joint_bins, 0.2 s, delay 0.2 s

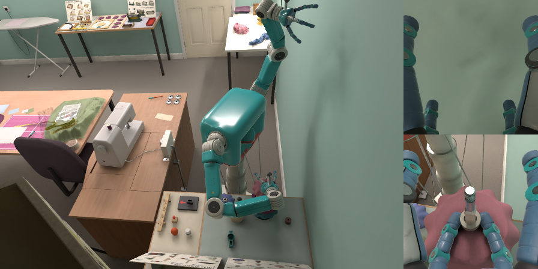R joints 38 60 -33 105 130 -93 56, 322 -216 1062, -53 68 -52, 78 14 -61, 81, tips 0 -73 123, 72 0 123, 0 22 126, -22 0 126. L joints 157 35 -38 44 -127 103 -32, 309 108 1800, 98 -14 -13, -6 -89 46, 126, tips 0 73 123, 73 0 123, 0 -73 123, -73 0 123. Torso joints 516. Base. Camera 644 -1058 2326, -47 54 -70, 82 57 -11

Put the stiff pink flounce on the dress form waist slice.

122 123 123 121 118 130 117 135 128 128 128 128 128 128 128 128 128 128 128 128 128 128 128 128 128 128 128 255 128 128 128 128 128 128 128 128 128 128 128 128 128 128 128 128
